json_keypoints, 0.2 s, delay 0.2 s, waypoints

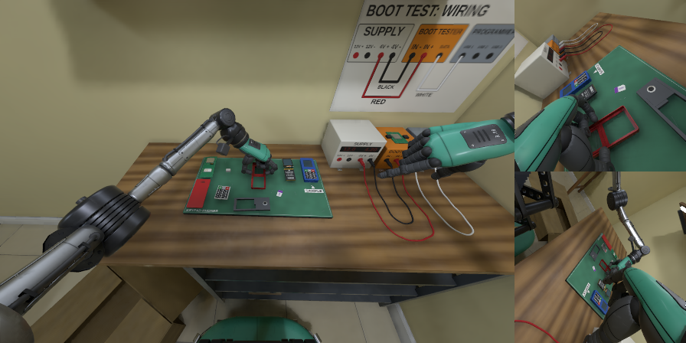R 409 -325 189, 34 3 -94, -1 100 3, 72, tips 15 -12 123, 15 106 124, 6 43 75, -10 40 66, -21 39 60. L 569 -5 18, -4 0 -100, 5 100 0, 27, tips 17 -18 107, 16 -75 108, 6 -44 67, -10 -41 59, -22 -40 53. Base. Head 0 36. Camera 161 0 454, 70 0 -72, 0 -100 0
{"right": {"points": [368.7, -328.7, 301.4, 409.6, -370.8, 187.2, 409.1, -279.3, 190.0], "thumb": [15.1, -12.2, 123.0], "index": [15.5, 105.5, 123.8], "middle": [6.3, 43.1, 74.6], "ring": [-10.0, 39.8, 66.0], "little": [-21.0, 39.4, 59.6]}, "left": {"points": [573.5, -5.3, 138.1, 570.1, 18.1, 18.1, 567.8, -28.6, 18.2], "thumb": [16.6, -17.9, 106.8], "index": [16.2, -75.4, 107.7], "middle": [6.0, -44.0, 66.7], "ring": [-9.6, -41.2, 58.8], "little": [-21.6, -40.3, 53.3]}, "base": [0.0, 0.0, 0.000], "head": [0.000, 0.627]}

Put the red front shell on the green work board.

{"right": {"points": [367.9, -330.1, 302.0, 408.9, -371.8, 187.7, 408.4, -280.5, 190.7], "thumb": [14.9, -11.9, 123.1], "index": [15.7, 105.6, 124.2], "middle": [6.3, 43.1, 74.5], "ring": [-10.1, 39.7, 65.7], "little": [-21.4, 38.6, 60.1]}, "left": {"points": [580.3, -5.2, 129.4, 567.7, 10.6, 10.1, 566.2, -21.2, 10.3], "thumb": [16.4, -21.6, 105.8], "index": [16.3, -71.2, 106.5], "middle": [6.0, -43.9, 67.5], "ring": [-9.7, -40.4, 59.6], "little": [-21.4, -40.4, 53.2]}, "base": [0.3, -0.2, 0.000]}
